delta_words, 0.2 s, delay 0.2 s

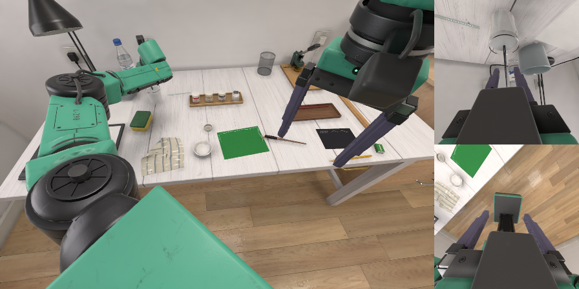R 147 215 162, 0 100 0, 78 0 -63, 80. L -308 429 696, -43 70 58, -81 0 -59, 32. Camera 553, 0 80 60, 100 0 0

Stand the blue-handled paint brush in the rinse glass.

R right 0 tipaway 0 L right 17 up 61 near 23
